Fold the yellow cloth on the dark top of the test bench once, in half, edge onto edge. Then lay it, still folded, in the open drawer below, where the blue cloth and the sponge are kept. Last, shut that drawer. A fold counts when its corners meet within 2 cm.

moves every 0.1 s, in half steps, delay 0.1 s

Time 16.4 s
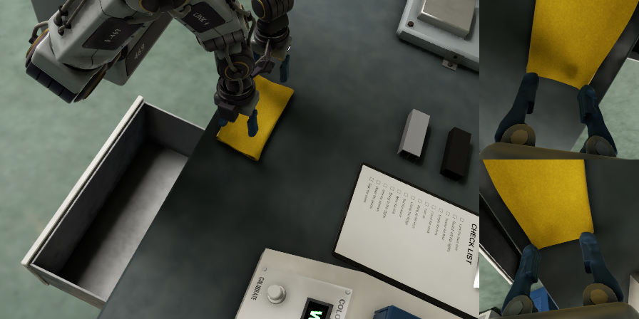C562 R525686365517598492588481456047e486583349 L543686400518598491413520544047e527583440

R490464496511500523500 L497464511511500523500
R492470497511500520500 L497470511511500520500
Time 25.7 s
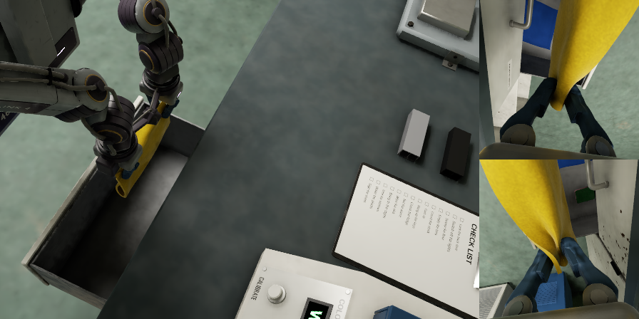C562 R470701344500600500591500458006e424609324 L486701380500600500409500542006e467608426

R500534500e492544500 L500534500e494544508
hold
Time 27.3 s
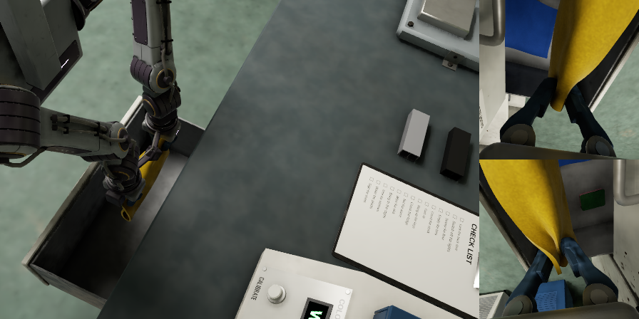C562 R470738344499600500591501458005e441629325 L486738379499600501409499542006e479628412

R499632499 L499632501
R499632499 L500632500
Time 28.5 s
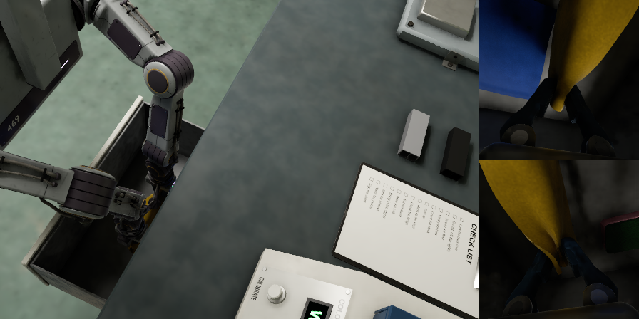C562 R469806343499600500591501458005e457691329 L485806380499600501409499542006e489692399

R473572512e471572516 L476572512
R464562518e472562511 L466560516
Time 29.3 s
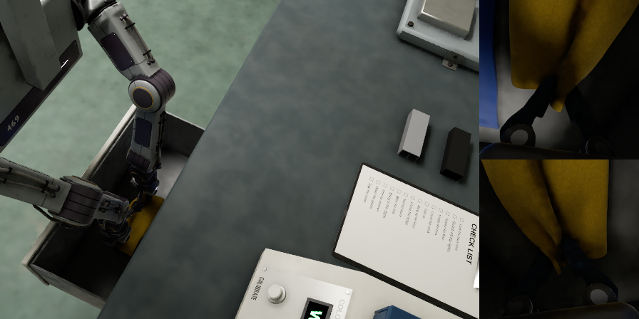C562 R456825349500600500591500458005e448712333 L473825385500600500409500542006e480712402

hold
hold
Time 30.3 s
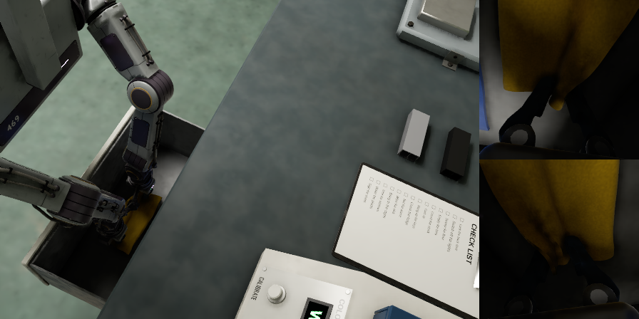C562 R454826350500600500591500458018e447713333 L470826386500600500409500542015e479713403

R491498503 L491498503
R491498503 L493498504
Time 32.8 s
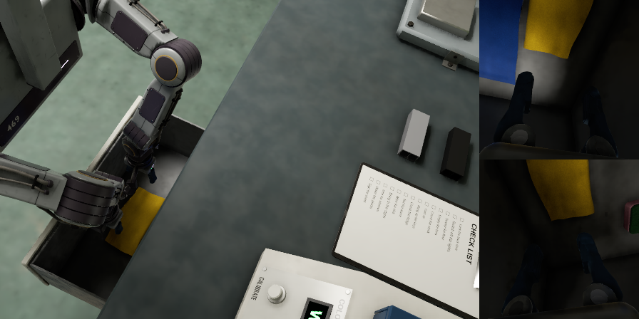C562 R453792348500600500591500458037e458683322 L472792388500600500409500542061e493682401

R445392489507500516500 L514376529
R427400496508500520487 L514382531501500501506
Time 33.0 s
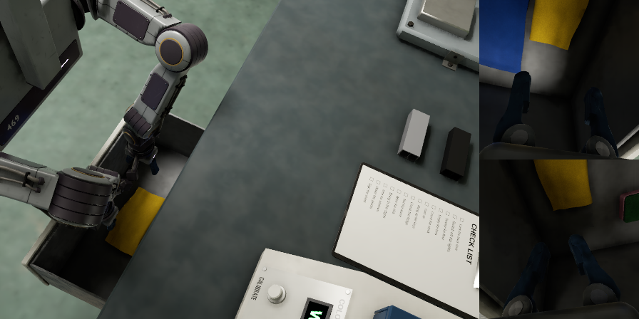C562 R451782347498600501591502458019e457674319 L473781390500600499409501542066e495672403

R405424514511500523500 L511410526
R388452531511500526495 L505440517
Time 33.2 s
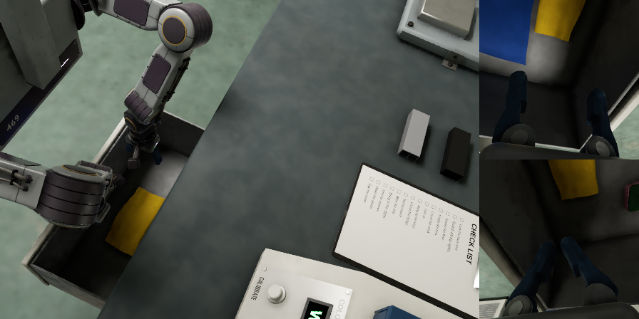C562 R445773346493600503591508459003e456666316 L474770393500600499409501542072e496661407

R378478546511500526500 L503470509
R379498550509500524500
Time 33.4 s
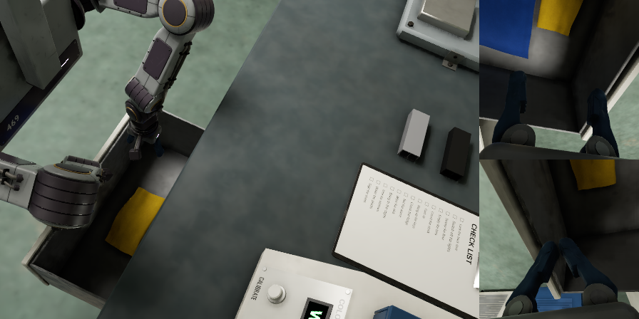C562 R436768348487599507590515459000e455663315 L475764394500600499409500542072e496655410

R405528539503500509500
R434556527494500491500e517598553
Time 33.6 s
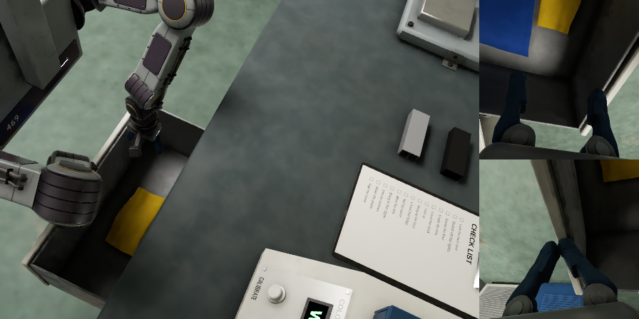C562 R425767353480597510589523459000e456666317 L475763395500600500409500542072e496654411

R466576514489500477500e508616545
R487580510488500470500e494622537
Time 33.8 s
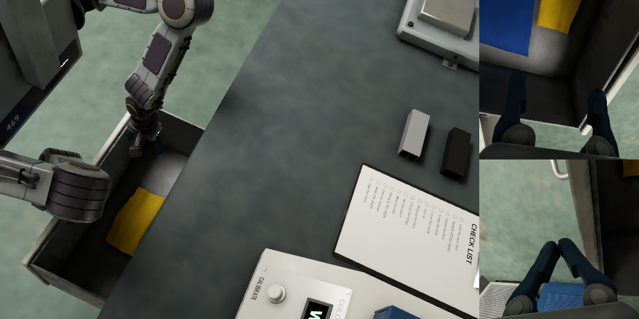C562 R418772355480598509589522459000e458674321 L475763395500600500409500542072e496654411

R509570497486498469500e487600521
R527556488488498470500e487568515
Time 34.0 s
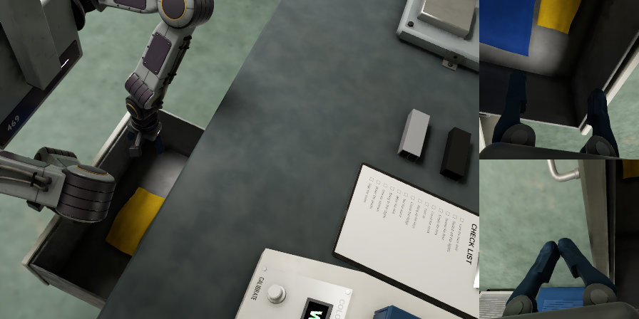C562 R417779356488599505590513458000e458685325 L475763395500600500409500542072e496654411

R546534478489500477500e493526501
R561516471490500481500
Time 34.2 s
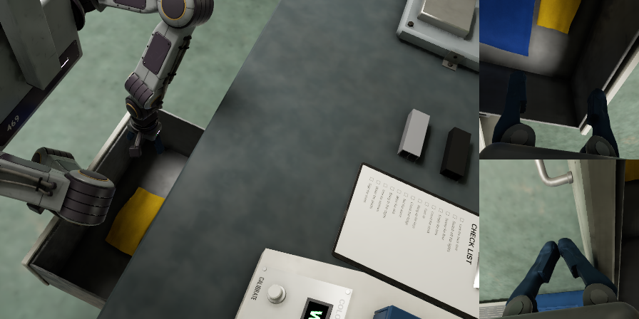C562 R418784356497600501591503459000e456692326 L475763395500600500409500542072e496653411

R583506462492500483500
R600502454492500480500
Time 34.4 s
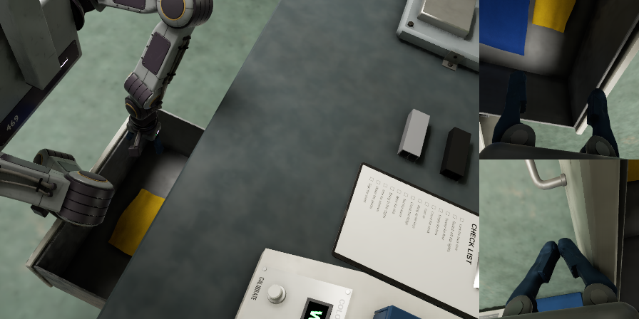C562 R422786354503600498591496459000e456692326 L474763395500600500409500542072e496654411

R614502448489500477500
R620500445489500474500
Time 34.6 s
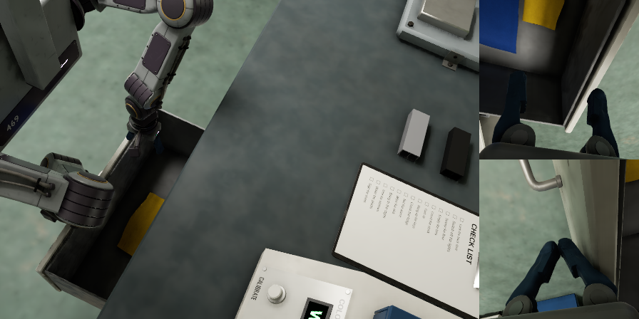C562 R430787350509600496591490459000e457689324 L474763395500600500409500542072e496654411

R624498444488500473500e499466476
R624498444488500473500
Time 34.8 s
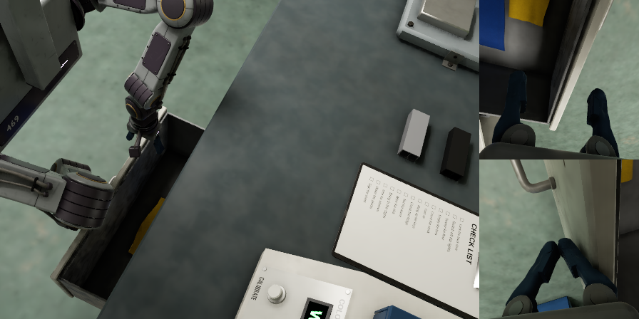C562 R440787346516598492590482460000e457685322 L474763395500600500409500542072e496654411

R624498444488500473500
R624498444488500473500
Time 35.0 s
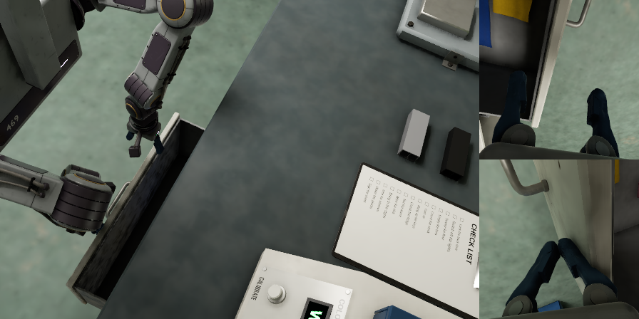C562 R451787341524596489588473460000e457683320 L474763395500600500409500542072e496654411

R624498444488500473500
R621496444488500473500e497498491
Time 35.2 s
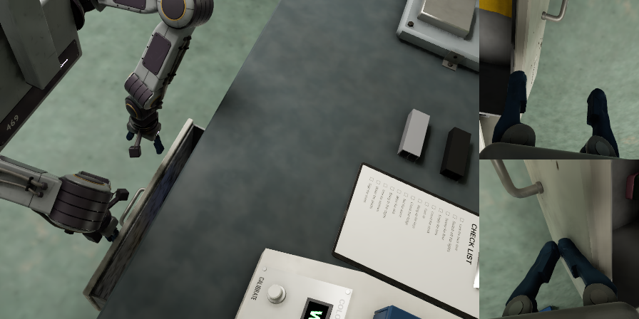C562 R462787336532594485585465461000e457681319 L474763395500600500409500542072e496654411

R614496448489500474500e499502496
R601496452491500476500e499508499
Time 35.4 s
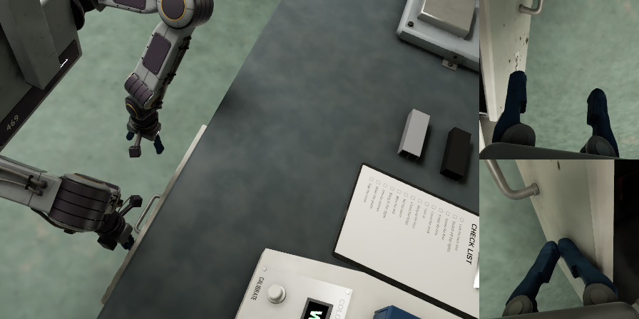C562 R472787331539590482582457463000e457681319 L474763395500600500409500542072e496654411

R581498463493500481500e500506503
R561498471495500489500e500506503
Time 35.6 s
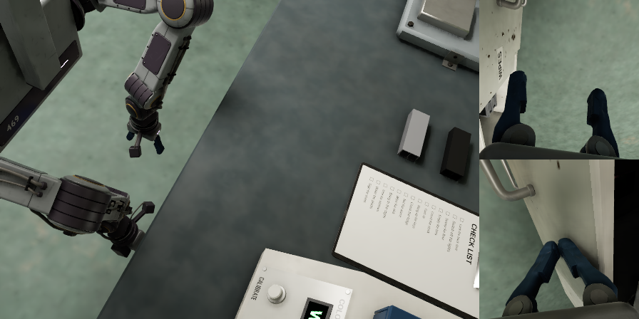C562 R482787327546587479579450464000e457681319 L475763395500600500409500542072e496654411

R547498480496500493500e500506503
R537498484497500494500
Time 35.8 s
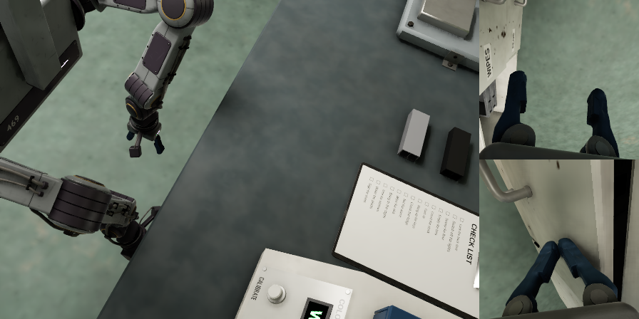C562 R487787324549584478577446465000e457682319 L475763395500600500409500542072e496654411

R524498491
hold
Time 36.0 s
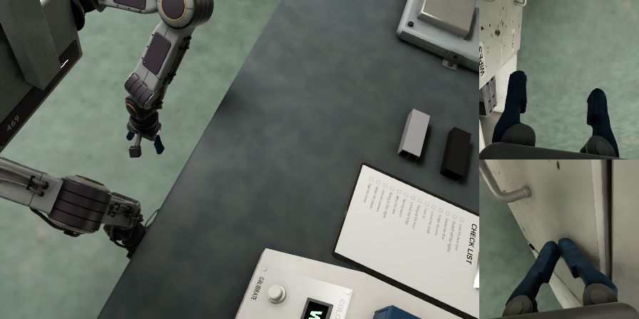C562 R491786323550583477576445466000e457682319 L475763395500600500409500542072e496654411

hold
R511500495
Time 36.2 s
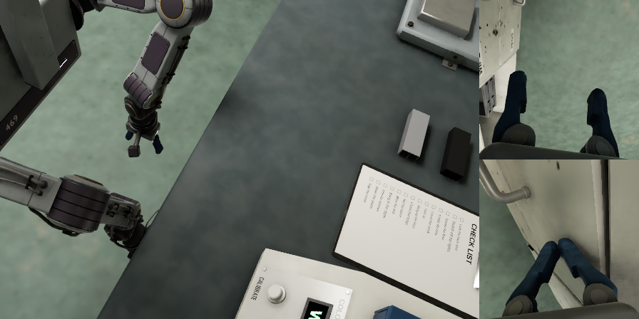C562 R491787323551583477576444466000e457682319 L474763395499600500409500542072e496654411

hold
hold
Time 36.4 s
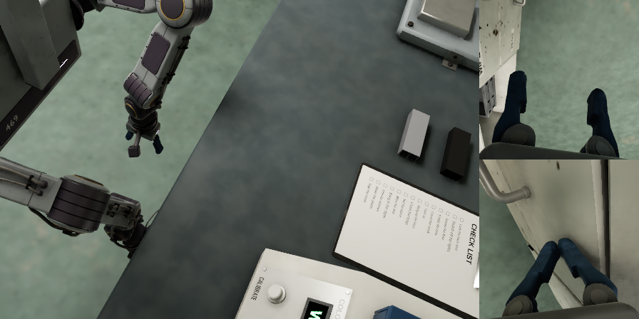C562 R491787323551583477576444466000e457682319 L474763395499600500409500542072e496654411

hold
L509498497
L513498496
L514498495
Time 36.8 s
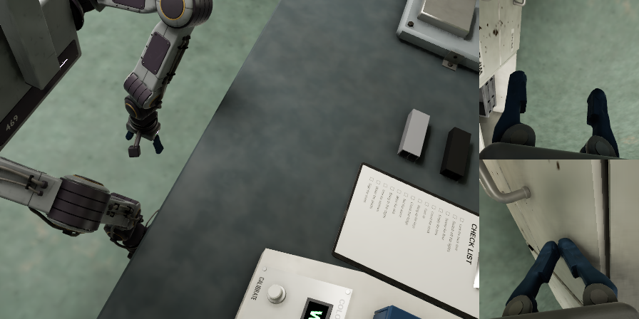C562 R491787323551583477576444466000e457682319 L474763395499600500409500542072e496654411

hold
hold
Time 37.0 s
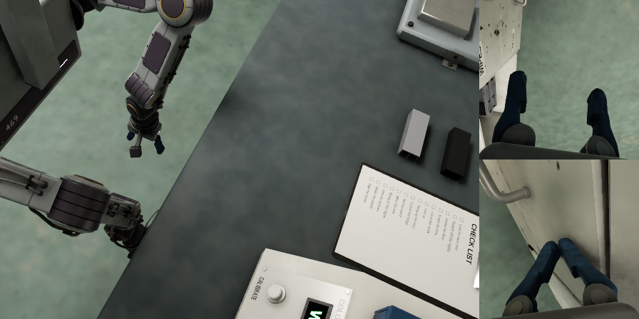C562 R491787323551583477576444466000e457682319 L475763395499600500409500541072e496653411

hold
R500496500500500500500
R484492507503500503510
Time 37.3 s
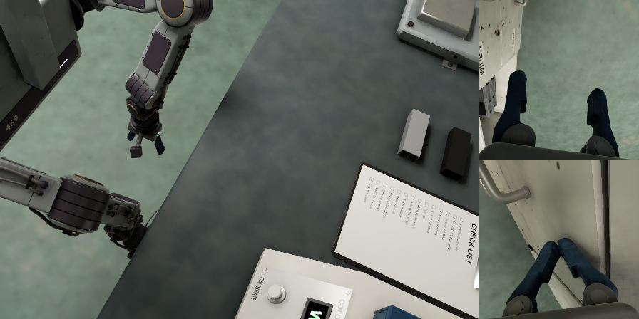C562 R491787323551583477576444466000e457682319 L475763395499600500409500541072e496653411

R457486519504500510500
R430480531507500516537
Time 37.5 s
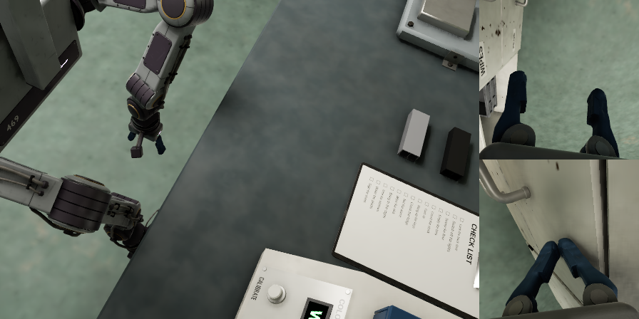C562 R491786323551583477576444466000e457681319 L476762395500600500409500541072e496653411

R413472540511500526500
R413464540514500531540e497452483 L499500501
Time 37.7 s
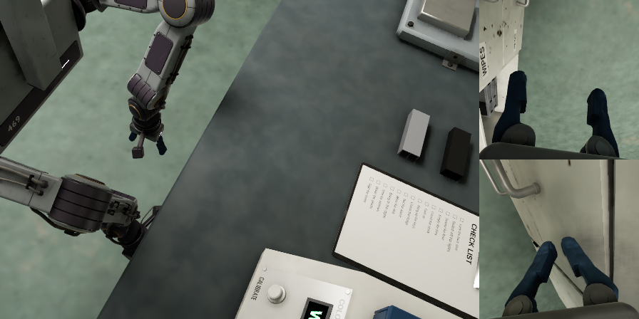C562 R485784325547585479578448465011e457679319 L476762394500600500409500542072e496653411

R422462534515500533540
R432464530514500531540
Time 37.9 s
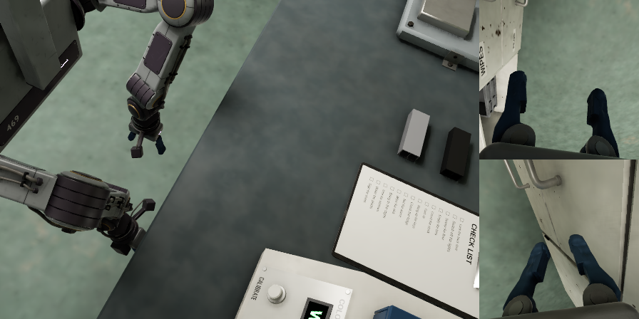C562 R479782328542589481581454463024e457675318 L476763395500600500409500542072e496653411

R446472525512500527535
R462480518508500520500
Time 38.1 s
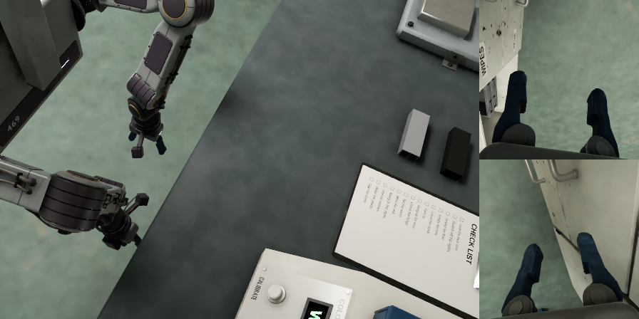C562 R471778331531594486586466461046e456670316 L476762394500600500409500542072e496653411

R479488512505500511500
hold
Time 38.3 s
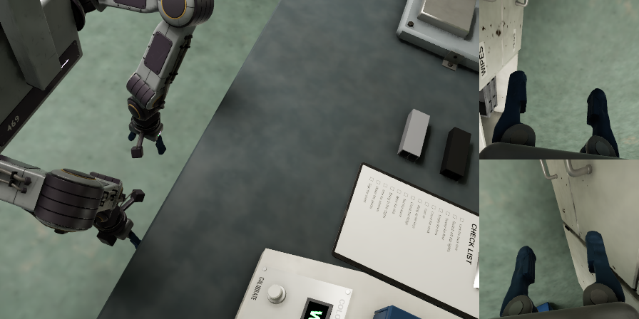C562 R467776333525596489588472460064e456668315 L476762395500600500409500542072e496653411

hold
hold
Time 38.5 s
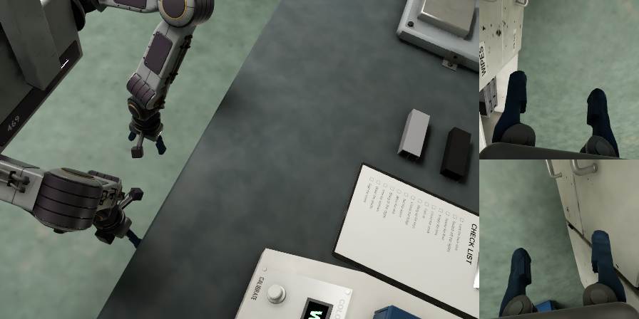C562 R466775334523597490588474460072e456667315 L476762395500600500409500542072e496653411

hold
hold
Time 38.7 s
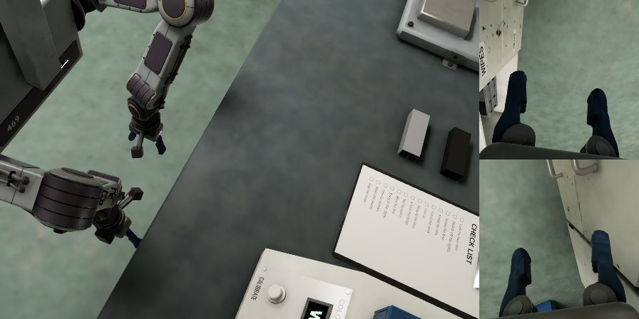C562 R466775334523597490588475460072e456667315 L476762395500600500409500542072e496653411

hold
hold
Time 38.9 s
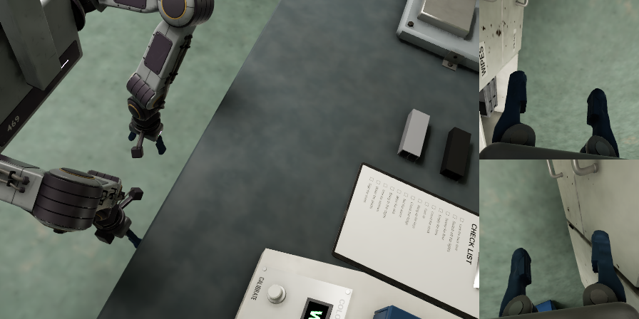C562 R466775334523597490588475460072e456667315 L476762395500600500409500542072e496653411

hold
hold
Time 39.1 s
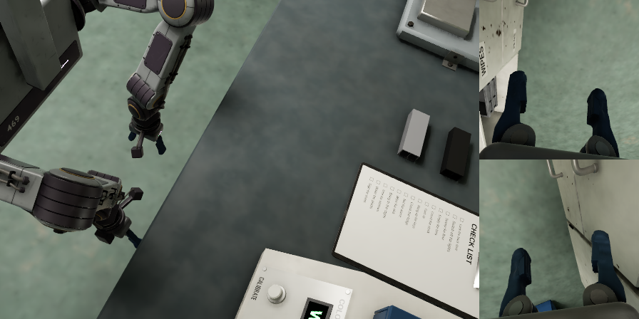C562 R466775334523597490588475460072e456667315 L476762395500600500409500542072e496653411

hold
hold
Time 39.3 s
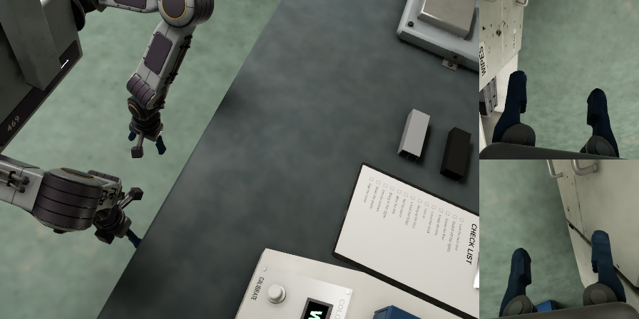C562 R466775334523597490588475460072e456667315 L476762395500600500409500542072e496653411

done
